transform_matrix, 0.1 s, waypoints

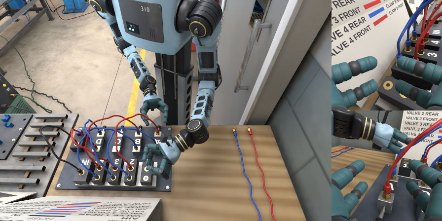R 300 161 960, 71 71 0, 70 -71 9, 61, tips 19 -38 131, 19 39 131, -19 38 131, -19 -38 131. L 502 253 973, 85 -45 -27, -50 -85 -16, 22, tips 19 19 109, 19 -19 109, -19 -20 109, -19 19 109. Base. Camera 670 483 1591, -52 -38 -77, -53 84 -6
right matrix: -0.059 0.703 0.709 0.300 0.067 -0.706 0.705 0.161 0.996 0.089 -0.005 0.960; gripper: 0.061; thumb: 0.019 -0.038 0.131; index: 0.019 0.039 0.131; middle: -0.019 0.038 0.131; ring: -0.019 -0.038 0.131
left matrix: 0.155 -0.501 0.851 0.502 -0.266 -0.851 -0.453 0.253 0.951 -0.156 -0.266 0.973; gripper: 0.022; thumb: 0.019 0.019 0.109; index: 0.019 -0.019 0.109; middle: -0.019 -0.020 0.109; ring: -0.019 0.019 0.109
base: 0.000 0.000 0.000

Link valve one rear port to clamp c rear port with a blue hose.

right matrix: -0.068 0.703 0.708 0.281 0.052 -0.706 0.707 0.150 0.996 0.085 0.011 0.968; thumb: 0.019 -0.039 0.131
left matrix: 0.363 -0.298 0.883 0.489 -0.323 -0.929 -0.181 0.307 0.874 -0.219 -0.434 0.976
